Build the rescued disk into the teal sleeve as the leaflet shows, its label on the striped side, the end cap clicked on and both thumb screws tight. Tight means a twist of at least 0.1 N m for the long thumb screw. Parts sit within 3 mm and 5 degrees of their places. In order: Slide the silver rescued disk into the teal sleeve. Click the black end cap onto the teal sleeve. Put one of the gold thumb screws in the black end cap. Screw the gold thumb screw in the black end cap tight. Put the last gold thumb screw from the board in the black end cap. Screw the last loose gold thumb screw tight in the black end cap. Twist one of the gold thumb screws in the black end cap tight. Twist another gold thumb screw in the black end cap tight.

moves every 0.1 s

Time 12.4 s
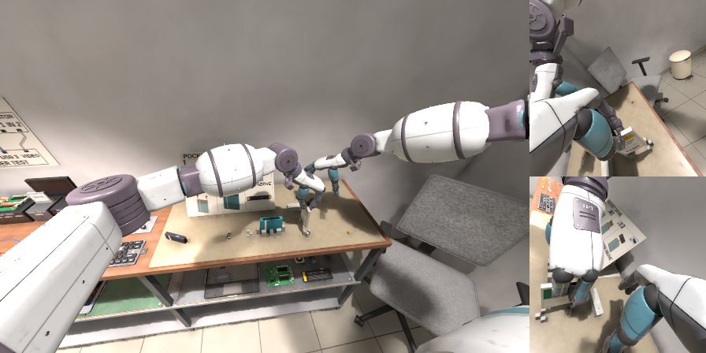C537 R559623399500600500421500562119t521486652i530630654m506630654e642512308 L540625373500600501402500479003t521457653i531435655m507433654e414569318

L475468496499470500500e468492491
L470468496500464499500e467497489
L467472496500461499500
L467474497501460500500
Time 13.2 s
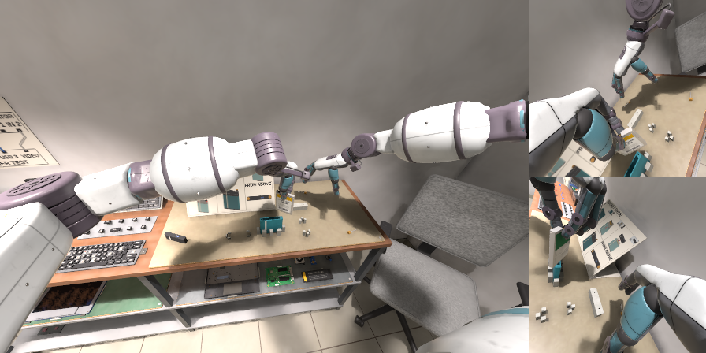C537 R559623399500600500421500562119t521486652i530630654m506630654e642512308 L515607370501600501468502405003t521457653i531435655m507433654e395564311

L472502497500465501500e503501501
L477507497500471502500e505496503
L485513498500480502500e505496503
L492517499500488502500e504501502
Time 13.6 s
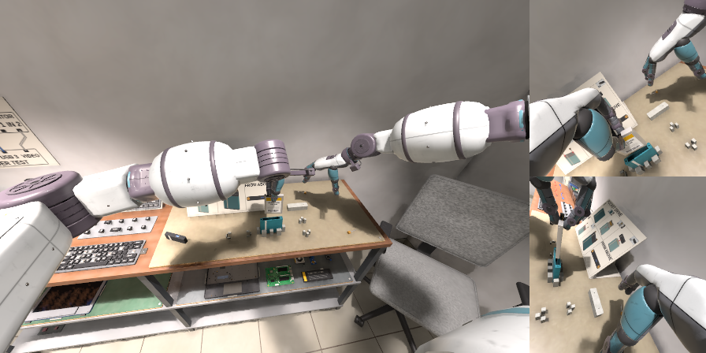C537 R559623399500600500421500562119t521486652i530630654m506630654e642512308 L506609369501600503508503400003t521457653i531435655m507433654e395563312

L497519499
L499515499
R500499500 L500507500
hold
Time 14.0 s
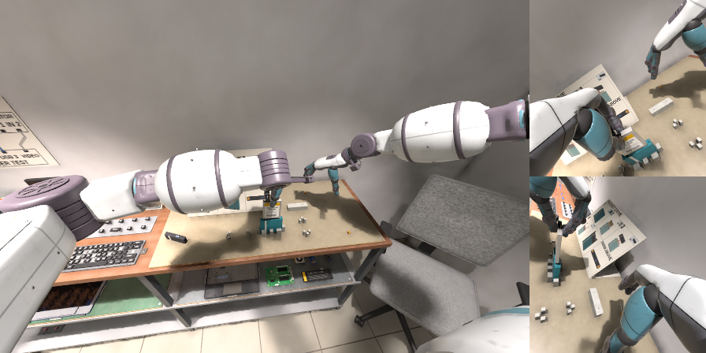C537 R559623399500600500421501562119t521486652i530630654m506630654e642512308 L505615369500600502513502401003t521457653i531435655m507433654e396566311

L500500500
hold
hold
hold
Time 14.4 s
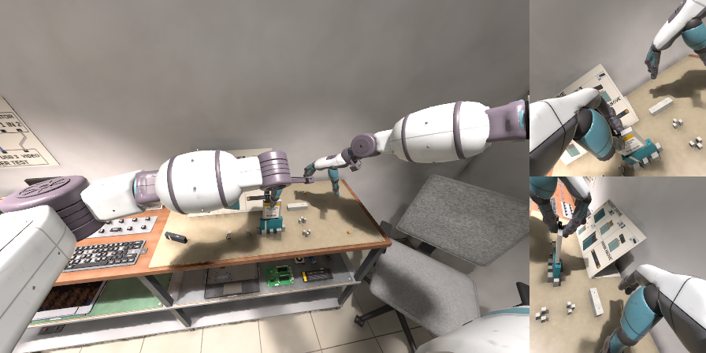C537 R559623399500600500421501562119t521486652i530630654m506630654e642512308 L505616369499600502512502401003t521457653i531435655m507433654e396566311

L499500500500498500500
L499501500499496500500
L500501501499496499500
L500501501499496500500t506463483m500512494
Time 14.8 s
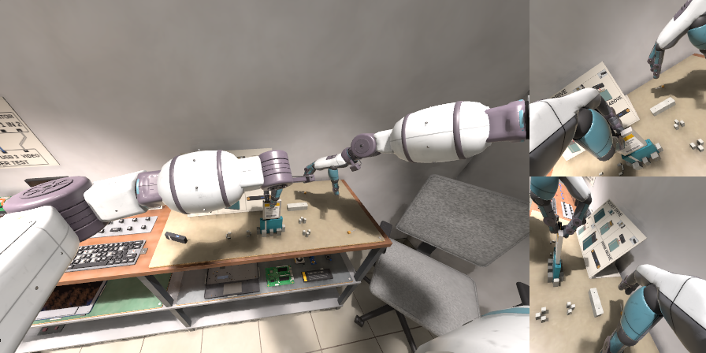C537 R559623399500600500421501562119t521486652i530630654m506630654e642512308 L505616369500600501517501401003t521457653i531435655m507433654e397567312

L499501501
hold
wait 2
L500500500
L500501500
